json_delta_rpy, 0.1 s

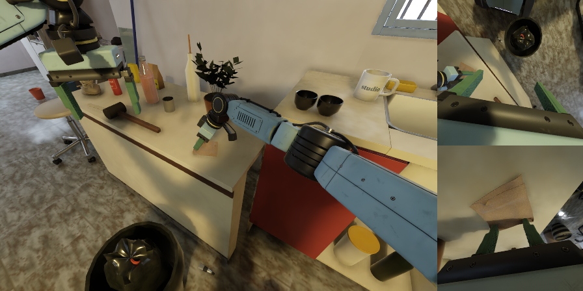R 655 -53 783, 26 42 -87, -85 53 0, 51. L 492 152 1032, 0 0 -100, 0 100 0, 110. Camera 104 -17 1221, 75 -15 -64, -20 -98 0

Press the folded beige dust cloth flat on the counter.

{"right": {"position": {"x": -0.1, "y": -0.4, "z": -2.6}}}
